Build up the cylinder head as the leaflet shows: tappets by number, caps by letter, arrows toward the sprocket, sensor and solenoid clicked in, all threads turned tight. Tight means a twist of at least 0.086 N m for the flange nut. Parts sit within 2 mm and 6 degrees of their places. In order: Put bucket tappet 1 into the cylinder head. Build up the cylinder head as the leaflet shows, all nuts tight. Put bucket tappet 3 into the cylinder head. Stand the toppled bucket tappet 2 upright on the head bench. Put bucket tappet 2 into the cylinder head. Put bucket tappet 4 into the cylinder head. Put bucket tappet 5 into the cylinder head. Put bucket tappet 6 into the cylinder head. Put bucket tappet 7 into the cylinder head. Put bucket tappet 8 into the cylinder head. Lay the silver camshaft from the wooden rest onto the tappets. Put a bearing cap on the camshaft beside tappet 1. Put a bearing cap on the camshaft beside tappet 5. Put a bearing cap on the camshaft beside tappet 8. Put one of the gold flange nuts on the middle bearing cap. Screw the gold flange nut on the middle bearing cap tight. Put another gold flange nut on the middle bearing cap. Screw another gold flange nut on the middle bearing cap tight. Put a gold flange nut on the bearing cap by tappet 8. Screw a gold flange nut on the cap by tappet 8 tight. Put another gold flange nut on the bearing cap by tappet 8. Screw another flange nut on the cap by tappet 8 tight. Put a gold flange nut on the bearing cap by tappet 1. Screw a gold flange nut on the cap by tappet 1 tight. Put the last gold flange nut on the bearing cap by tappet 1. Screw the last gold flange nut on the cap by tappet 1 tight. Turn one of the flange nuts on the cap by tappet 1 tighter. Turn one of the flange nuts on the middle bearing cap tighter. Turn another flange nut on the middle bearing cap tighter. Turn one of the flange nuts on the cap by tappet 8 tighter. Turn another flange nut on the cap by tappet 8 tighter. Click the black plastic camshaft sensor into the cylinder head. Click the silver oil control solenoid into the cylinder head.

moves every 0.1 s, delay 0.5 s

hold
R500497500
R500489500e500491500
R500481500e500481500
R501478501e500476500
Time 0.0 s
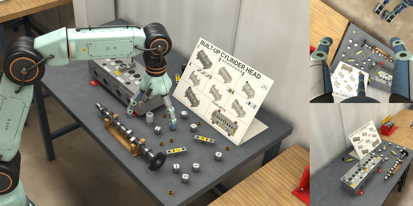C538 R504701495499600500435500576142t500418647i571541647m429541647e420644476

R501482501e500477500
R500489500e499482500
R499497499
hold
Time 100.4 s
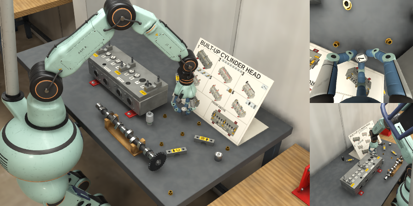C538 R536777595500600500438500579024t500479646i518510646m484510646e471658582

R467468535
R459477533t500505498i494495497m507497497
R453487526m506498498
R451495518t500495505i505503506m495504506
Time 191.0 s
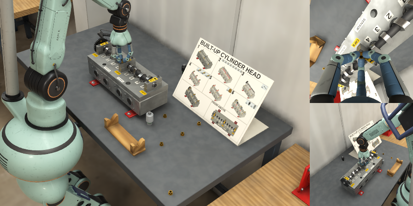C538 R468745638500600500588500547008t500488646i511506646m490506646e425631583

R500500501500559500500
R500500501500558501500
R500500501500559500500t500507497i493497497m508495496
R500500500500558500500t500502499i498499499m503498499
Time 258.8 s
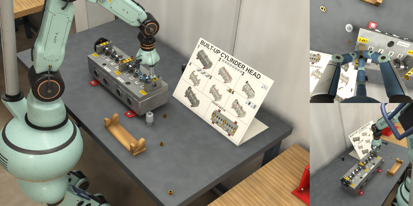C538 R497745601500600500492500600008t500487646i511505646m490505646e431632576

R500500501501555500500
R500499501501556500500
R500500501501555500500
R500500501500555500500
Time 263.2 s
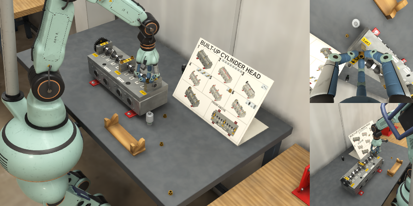C538 R497745602500600500412500547014t500485646i513508647m487507647e431632576

R500500500500504500500i491495496
R500500500500523500500i492496496
R500500500500544500500
R500500500500553501500
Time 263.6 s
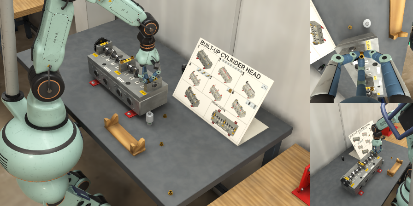C538 R497745602500600500401500510010t500487647i513507646m490506647e431632576

R500500500501555501500t500506497i491495495m509495495
R500500500501555500500t500507496i490495495m510495494
R500499500500556500500t500508496i489495494m511494494
R500499500500555500500
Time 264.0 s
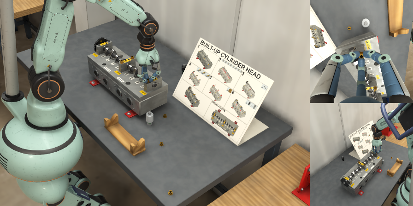C538 R497746602500600500406500534009t500487646i511506646m490506647e431632576

R499500500500556500500
R499500500501556500500
R499499501501555501500
R499499501500555501500
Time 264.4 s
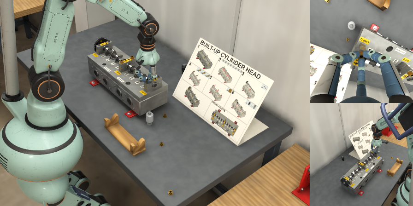C538 R497746602500600500462500593008t500487646i511506646m490505646e431632576

R500500501500556500500
R499500501501555500500
R499499501501555500500
R500499501500556500500
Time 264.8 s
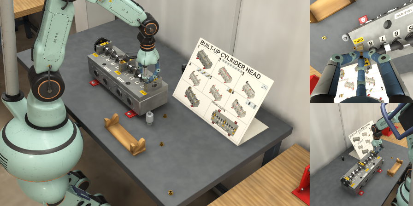C538 R497746601500600500544500590008t500487646i511506646m490505647e431632576

R500500501500554500500
R500500501501555500500
R500499501501556500500i491495495m512494493
R500499501501555500500
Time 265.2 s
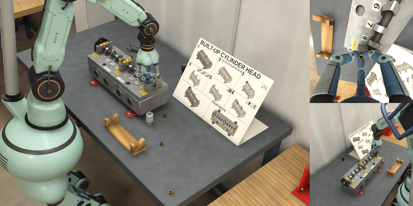C538 R497746601500600500599500515008t500488646i510506646m490505647e431632576

R500500502501555500500
R500500501500555500500
R501499501500555500500
R501499501501555500500
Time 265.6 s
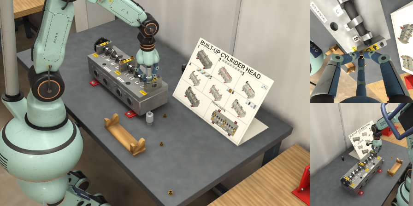C538 R497746601500600500584500445008t500488646i510506646m490505647e431632576

R501500501501555500500t500505497i492496496m509495495
R501500501500556500500t500502499i497498499m503498498
R500499501500548500500t500499500i501500500m499500500
R500499500500509500500t500497500i503501500m497501500
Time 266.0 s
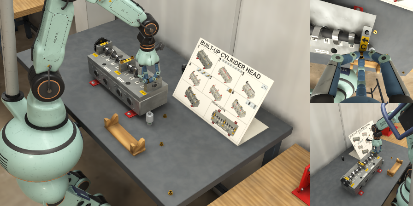C538 R497746601500600500515500401008t500488646i511507646m490506647e431632576

R500500500500467500500t500497500
R500500500500448500500m498501500
R500500500500444500500i501501500
R500500500500444499500
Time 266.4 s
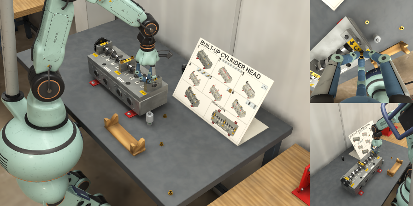C538 R497746602500600500438500422009t500488646i512507647m490506647e431632576

R500500500500444499500
R500500500499445500500
R500500500499444500500m499501500
R500500500500446500500t500499501
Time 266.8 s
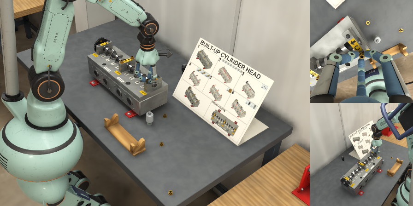C538 R497746602500600500479500402015t500485646i514508647m487507647e431632576

R500500500500445500500
R500500500500445500500
R501500500500445500500
R501500500499445500500
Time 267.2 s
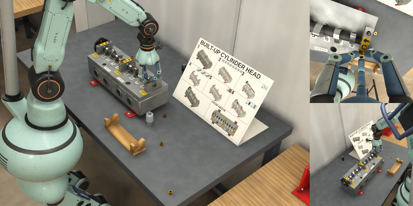C538 R497746602500600500559500420016t500485646i514509647m487508647e431632576

R500500500499445500500
R500500500500445500500
R500500500500445500500
R500500500500445500500
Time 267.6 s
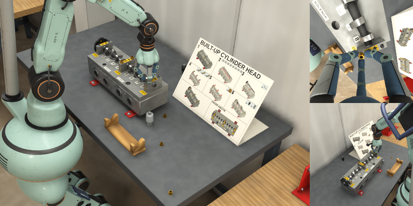C538 R497746602500600500600500491017t500484647i514509647m486509647e431632576

R500500500500444500500t500499500
R500500500500445499500
R500500500499444499500
R500500500499445500500
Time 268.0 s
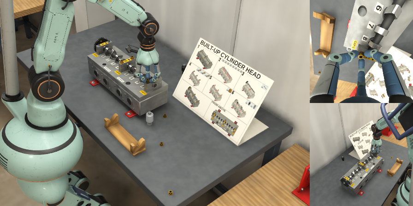C538 R497746602500600500574500568017t500484647i514509647m486509647e431632576

R500500500500445500500
R500500500500444500500
R499500500499445500500t500505500i496497500m505497500
R500500500499445499500
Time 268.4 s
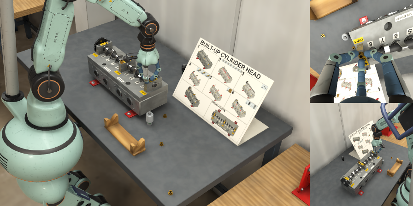C538 R497746602500600500497500600018t500483647i514509647m486509647e431632576

R500500500500448499500t500505500i496497500m505497500
R500500500500467500500t500500499i500500499m506496499
Rt500503499i497498498m503498498
Rt500506497i493496496m507496495
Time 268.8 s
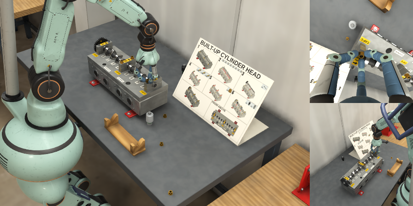C538 R497746602500600500418500557017t500483647i514508647m486508647e431632576

Rt500508497i491494496m508496495
R500500500500504500500
R500500500500523500500m508496496
R500500500500544500500
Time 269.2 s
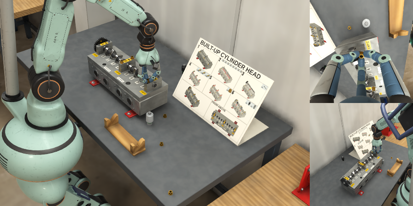C538 R497746602500600500401500510011t500486647i512507647m490506648e431632576

R500500500501554500500i491495495m508495495
R500500500501556500500t500508497i490495495m509494495
R500500500500555500500t500509496i488494494m510494494
R499500500500555501500m511494494
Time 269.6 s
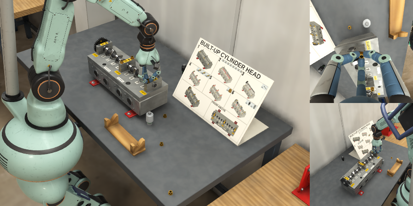C538 R497746602500600500401500517009t500488647i512506647m490506647e431632576

R499500500501556501500t500509495
R499500500501555500500
R499500501500555500500
R499500501500554500500
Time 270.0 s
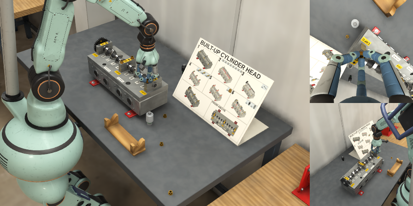C538 R497746602500600500453500588008t500487647i512506647m491506647e431632576

R499500501501554500500
R499500501501556500500
R500500501501555501500
R500500501501556501500
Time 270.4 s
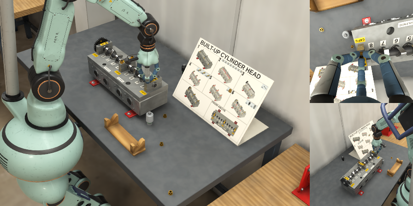C538 R497746601500600500525500597008t500488646i511506647m490506647e431632576

R500500501500555500500
R499500501500556500500
R500500502501555500500
R500500501501555500500
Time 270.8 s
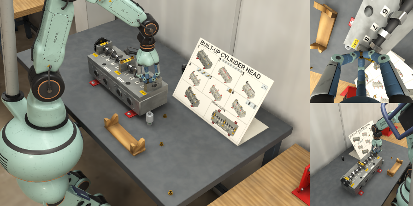C538 R497746601500600500593500536008t500488646i510506646m490506647e431632576

R500499501500555500500
R500500502500555500500
R500500501501556500500t500508496m512493493
R501500501501556500500
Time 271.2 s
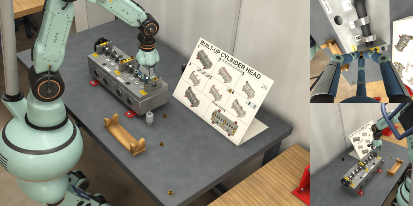C538 R497746601500600500593500464008t500488646i511506647m490506647e431632576

R501500501500555500500
R501500501500556500500t500506497i492495495m509494495
R501500501500556500500t500502499i497498498m503498498
R500499501500547500500t500499500i501500500m499501500
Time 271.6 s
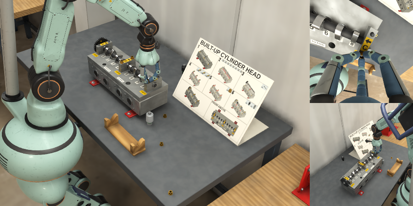C538 R497746601500600500535500406008t500488646i511507647m490506647e431632576

R500500500500509500500t500497500i502501500m497502500
R500500500500467500500t500496500i503502500m496501500
R500500500500448500500m497501500
R500500500500445500500t500499500
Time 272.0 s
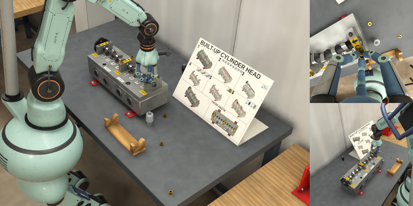C538 R497746601500600500454500411008t500488646i511507647m490506647e431632577

R500500500500444500500m498501500
R500500500500445500500t500499500
R500500500500445499500
R500500500500445499500
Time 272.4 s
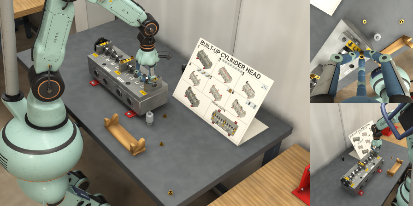C538 R497746602500600500459500409015t500485646i514508647m487508647e431632576

R500500500500445500500
R500500500499444500500
R501500500499444500500
R500500500500445500500
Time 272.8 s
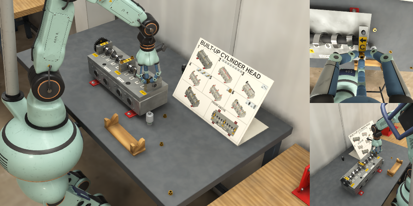C538 R497746602500600500550500414018t500483646i515509647m485509647e431632576

R500500500500445500500
R500500500500444500500
R500500500499444500500
R500500500499445500500
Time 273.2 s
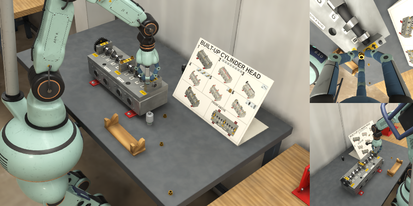C538 R497746602500600500595500470019t500483646i515509647m485509647e431632576

R500500500500445500500
R500500500500444500500
R500500500500445500500
R500500500499445500500
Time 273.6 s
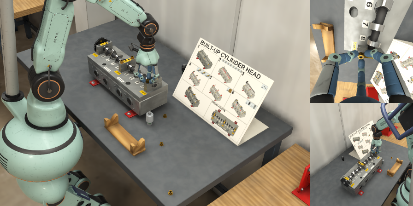C538 R497746602500600500580500561019t500483646i515509647m485509647e431632576

R500500500499446499500
R500500500500444499500
R500500500500445500500
R500500500499445500500t500504500i495497499m505497499
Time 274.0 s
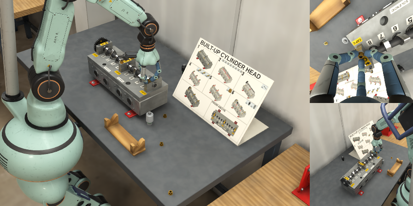C538 R497746602500600500518500598019t500483646i515509647m485509647e431632576

R500500500499445500500
R500500500500448500500i495497500m505497500
R500500500500469500500t500499500i500499500m504497500
R500500500500488500500t500499500m504497500
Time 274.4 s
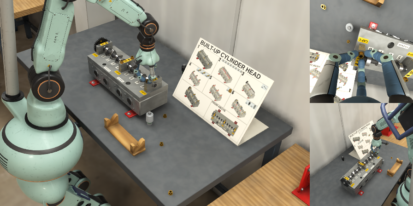C538 R497746602500600500439500579019t500483646i515509647m485509647e431632576

Rt500502499i496497498m503498498
Rt500506498i491495496m507496496
R501500500500505500500t500505499i493496497m504498497
R501500500500524500500t500505498i493496496m506497496
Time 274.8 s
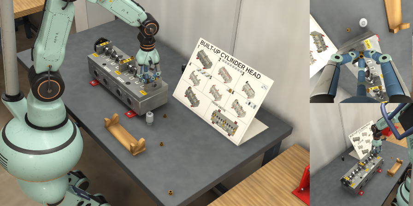C538 R497746602500600500401500514011t500486647i512507647m489507647e431632576

R500500500500544500500t500505498i492495496m507496496
R500500500500553500500t500505497i490495495m508495495
R500500500500555500500t500506497m508494495
R500500500501556500500t500507496i488494494m509494494
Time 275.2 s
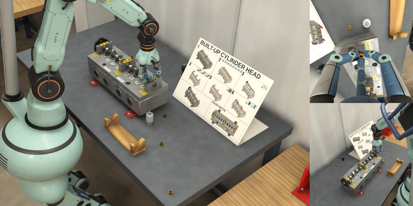C538 R497746602500600500401500511009t500486646i511507647m490505647e431632577

R500500500501554500500t500508496m510494494
R500500500500555500500
R499500500500556500500
R499499500500556500500
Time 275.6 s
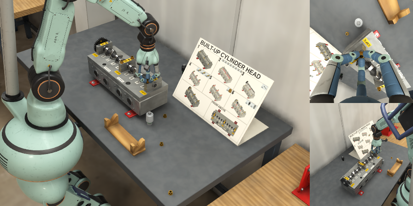C538 R497746602500600500428500570009t500487646i511506647m491506646e431632577

R499499500501556501500
R499500500501555501500
R499500500500555500500
R499500501500555500500
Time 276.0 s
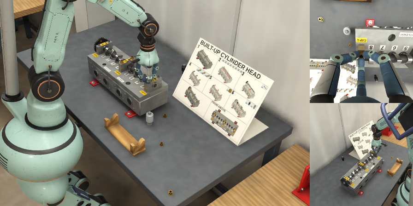C538 R497746602500600500504500600008t500487646i511506647m490505646e431632576

R499500501501555500500
R499499501501555500500
R499499501500555500500
R500500501500555500500
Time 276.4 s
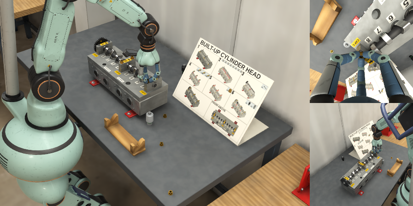C538 R497746601500600500577500564008t500487646i510506647m490505646e431632576

R500500501501554500500
R500499501501555500500
R500500501501556500500
R500500501500556500500
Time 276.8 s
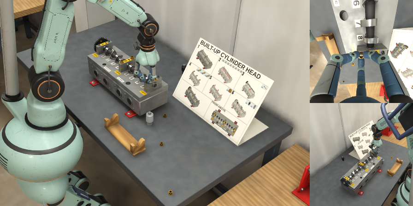C538 R497746601500600500599500484008t500487646i510507647m490506646e431632576

R500499501500555500500
R500500501501555500500
R500500501501555500500t499505497i492495495m508495495
R500499501500555500500t500502499i497498498m503498498
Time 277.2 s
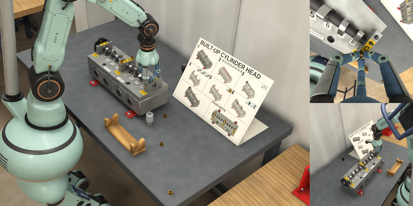C538 R497746601500600500554500416008t500488646i510507647m490506646e431632576

R500500501500548500500t500499500i501501500m499501500
R501500501500509500500t500497500i502502500m497502500
R501500500500466500500t500497500m497501500
R500500500500448500500
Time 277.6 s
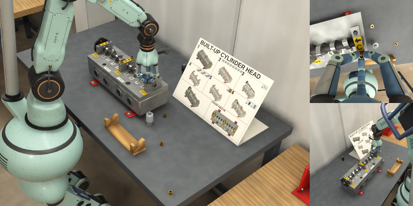C538 R497746601500600500473500404008t500488646i510507647m490506646e431632576

R500500500500445500500t500500501i501500500
R500500500500445500500t500501500
R500500500500445500500
R500500500500445500500
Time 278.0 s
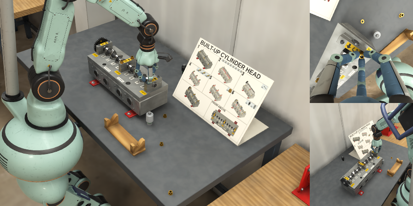C538 R497746602500600500442500419013t500486646i512509647m488508646e431632577

R500500500500444499500t500499500i501500500m499501500
R500500500500445499500
R500500500499446500500
R500500500499445500500
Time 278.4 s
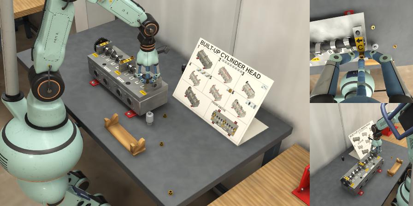C538 R497746602500600500521500402015t500485646i513509647m486508646e431632576

R500500500500444500500t500499500
R500500500500444500500
R500500500499445500500
R500500500499445500500
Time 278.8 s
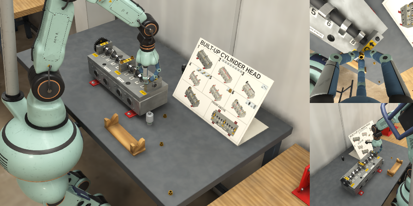C538 R497746602500600500587500451016t500484646i514509647m486508647e431632576

R500500500500446500500
R500500500500446500500
R500500500500445500500
R500500500500445500500
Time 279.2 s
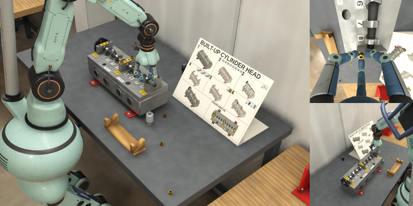C538 R497746602500600500590500543017t500483646i514509647m486509647e431632577

R500500500499445499500
R500500500499444499500
R500500500500445500500
R500500500500445500500
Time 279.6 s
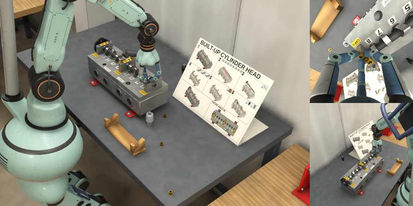C538 R497746602500600500539500592017t500483646i514509647m486509647e431632576

R500500500499444500500t500504500i495497499m504497500
R500500500499444500500
R500500500500449500500t500504501i495497500m504497500
R500500500500468500500t500499501i500499500m505497500
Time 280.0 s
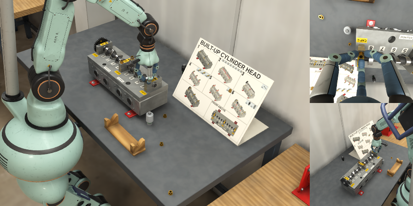C538 R497746602500600500457500590017t500483646i514509647m486509647e431632576

R500500500500488500500t500498500
Rt500503498i495496497m504498498
Rt500508497i491494495m507496495
R501500500500505499500t500506498i493495496m505498496
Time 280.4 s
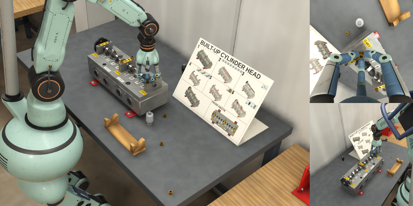C538 R497746602500600500404500529012t500486646i512508647m488507647e431632577

R500500500500525500500i493495496m506497496
R500500500501546500500t500505498i491494496m507496496
R500500500501556500500t500506497i490495495m508495496
R500499500500559500500t500507497i488495494m509495495
